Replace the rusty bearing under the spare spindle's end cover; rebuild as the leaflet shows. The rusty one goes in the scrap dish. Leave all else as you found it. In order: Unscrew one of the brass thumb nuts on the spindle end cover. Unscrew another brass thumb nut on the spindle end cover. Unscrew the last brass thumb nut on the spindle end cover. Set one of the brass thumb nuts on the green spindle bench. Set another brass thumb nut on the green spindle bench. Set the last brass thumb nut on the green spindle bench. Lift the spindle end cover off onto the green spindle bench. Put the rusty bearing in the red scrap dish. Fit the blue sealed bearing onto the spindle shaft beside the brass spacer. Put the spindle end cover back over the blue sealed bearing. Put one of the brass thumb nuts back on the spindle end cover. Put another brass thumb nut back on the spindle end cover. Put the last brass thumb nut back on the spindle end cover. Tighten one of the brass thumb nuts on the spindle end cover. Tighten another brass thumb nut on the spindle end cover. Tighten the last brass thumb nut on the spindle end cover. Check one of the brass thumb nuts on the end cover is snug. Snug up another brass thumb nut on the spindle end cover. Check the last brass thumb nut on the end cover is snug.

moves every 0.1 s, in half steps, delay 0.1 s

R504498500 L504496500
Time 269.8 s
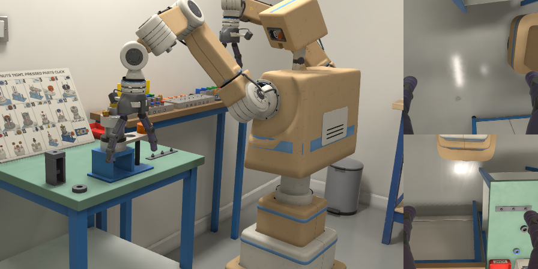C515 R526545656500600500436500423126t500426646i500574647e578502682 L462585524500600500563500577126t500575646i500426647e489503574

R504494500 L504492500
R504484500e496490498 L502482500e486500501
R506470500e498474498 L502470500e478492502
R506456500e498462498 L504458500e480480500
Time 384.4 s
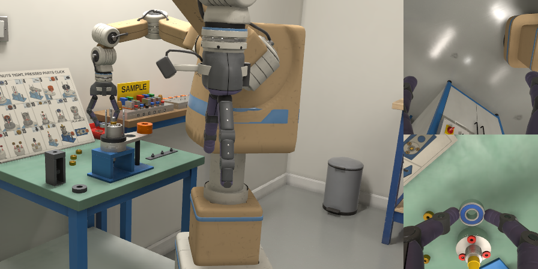C515 R418595650500600500597500526027t500479646i500523646e460508679 L509550401500600500487500599126t500575646i500426647e487477450

R504442402500494500500t500509497i500487496e467454439
R510442404498494498500t500510497i500486496e475448438
R518444405498494498500t500511497i500485495e481448436
R523444410498494500500e489446437
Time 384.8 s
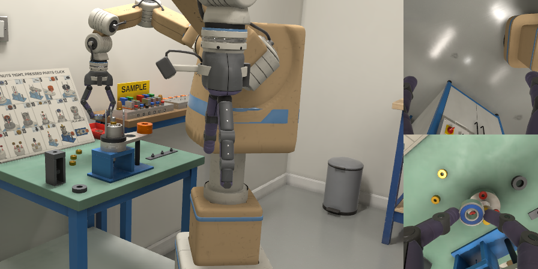C515 R418584629500600500596500529026t500479646i500522646e454497667 L509550401500600500487500599126t500575646i500426647e486477450

R529442408498494500500i500484495e495446437
R537442411498494498500e499450438
R543444413498494498500
R547444415498494500500e507456440
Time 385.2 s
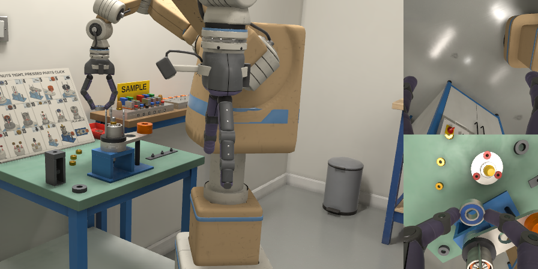C515 R425571607500600500594500534026t500480646i500523646e453484651 L509550401500600500487500599126t500575646i500426647e487477450

R551448418500494500500e515452437
R555458416500494500500e511462435
R555476416498492498500e501480434
R543504435498492498500
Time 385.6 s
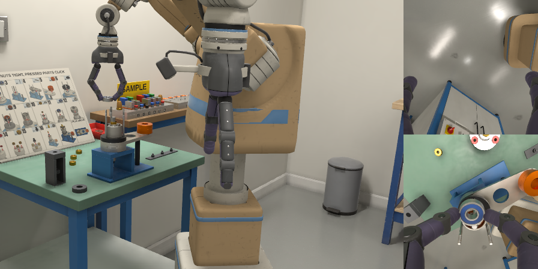C515 R434562591500600501593500537026t500480646i500522646e455477640 L509550401500600500487500599126t500575646i500426647e487477450

R525532466
R509538493
R502520502t500507498i500489497
Rt500505498i500491497
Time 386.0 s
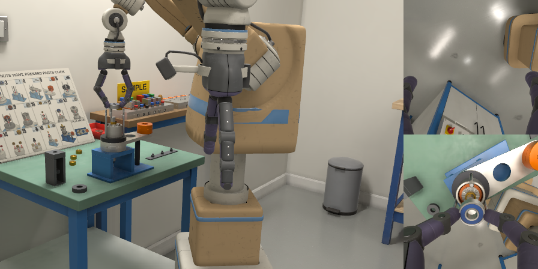C515 R440567582501600501591499540026t500480646i500522646e452479633 L508550401500600500487500599126t500575646i500426647e486477450

Rt500504498i500494498
hold
R500502502
R500512504
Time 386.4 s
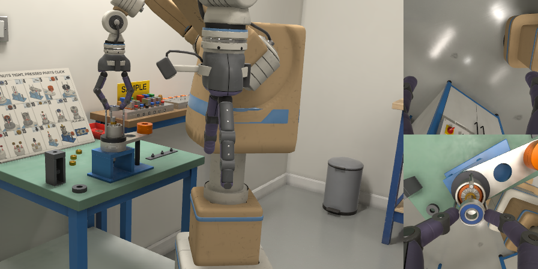C515 R440567582500600500591499540027t500479646i500523646e452479633 L509550401500600500487500599126t500575646i500426647e486477450

R500520504
R502520504
R502516502
R502510502
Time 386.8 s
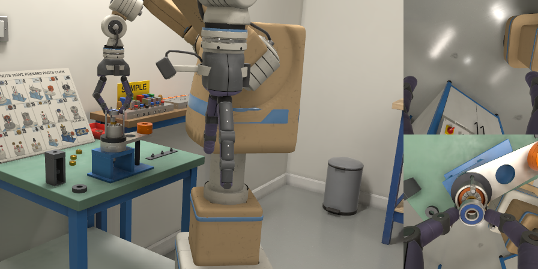C515 R439571582501600500591499540027t500479646i500523646e450481633 L509550401500600500487500599126t500575646i500426647e486477450

R502510500
R502510502
R502512502
R502514502
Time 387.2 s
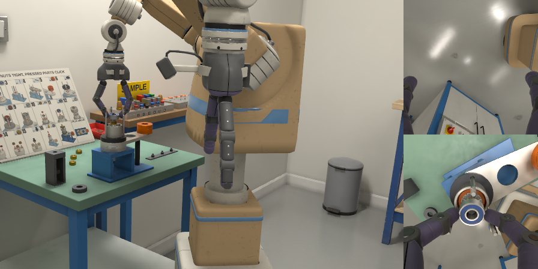C515 R439574582501600500591499540027t500479646i500523646e449482632 L509550401500600500487500599126t500575646i500426647e486477450

R502510502
hold
hold
hold
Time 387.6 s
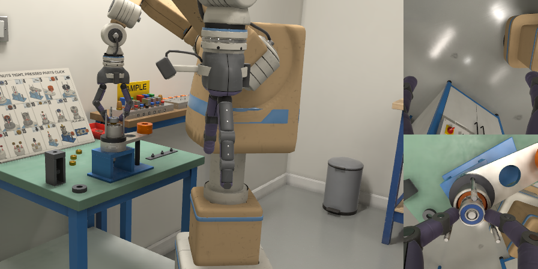C515 R439576582501600500591499540027t500479646i500523646e448484632 L509550401500600500487500599126t500575646i500426647e486477450

hold
R502500504
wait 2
Rt500503499i500495499
Rt500501500i500498500
Rt500499500i500501500
Rt500497500i500503500
Rt500495500i500505500
Rt500481500i500518500
Rt500472500i500528500
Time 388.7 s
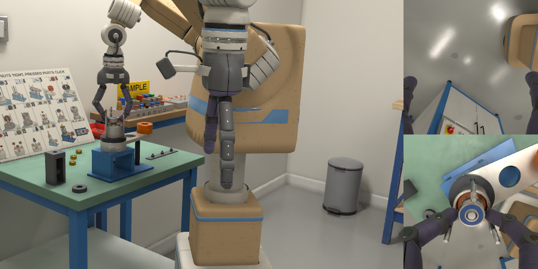C515 R439576582501600500591499540035t500475646i500527646e448484632 L509550401500600500487500599126t500575646i500426647e486477450

Rt500474500i500525500
Ri500516500
hold
hold
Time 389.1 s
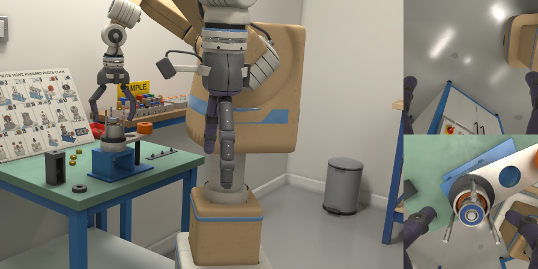C515 R439576582501600500591499540089t500447646i500553647e448484632 L509550401500600500487500599126t500575646i500426647e486477450

hold
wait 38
R504492504
R502466506
R499446516
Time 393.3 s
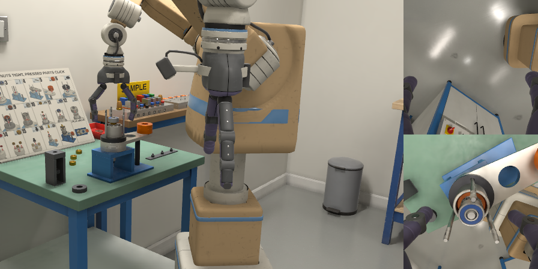C515 R439574583500600500592499540091t500446646i500554647e449482633 L508550401500600500487500599126t500575646i500426647e486477450

R492468548
R483508581500498500500e509506565
R476534596e504520573
R476544596500498500500
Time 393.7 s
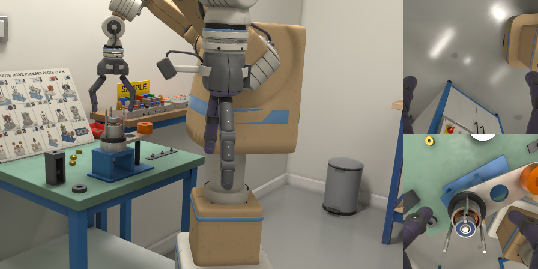C515 R436573596500600500591500541091t500446646i500554647e452482646 L509550401500600500487500599126t500575646i500426647e486477450

R479548593
R479550591
R479552589
R479554585
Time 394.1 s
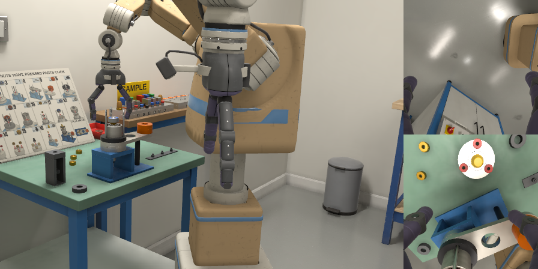C515 R431584615501600500591499542091t500446646i500554647e453491660 L509550401500600500487500599126t500575646i500426647e487477450

R485558563500498502500e499552540
R491558539e492550523
R498538520
hold
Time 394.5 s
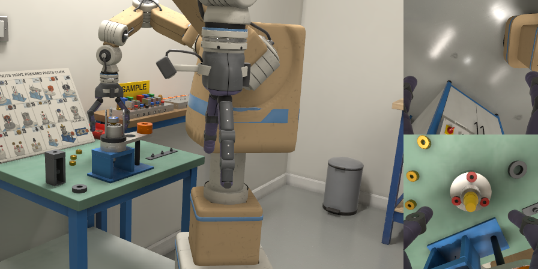C515 R428595625501600499591499542091t500446646i500554647e452499666 L509550401500600500487500599126t500575646i500426647e487477450

hold
hold
hold
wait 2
R500498500
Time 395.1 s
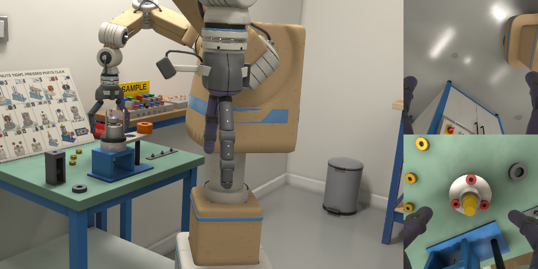C515 R428595625500600500591500542091t500446646i500554647e452500667 L509550401500600500487500599126t500575646i500426647e486477450

hold
hold
hold
R504518502
R504538502e487530493
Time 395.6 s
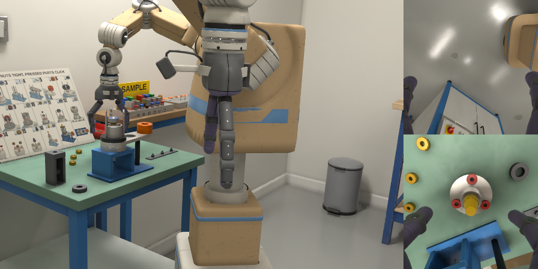C515 R428595624500600500591500542091t500446646i500554647e452500666 L509550401500600500487500599126t500575646i500426647e486477450

R502548502e484544495
R502548502500500500500e486544497
R502546502
R504542500
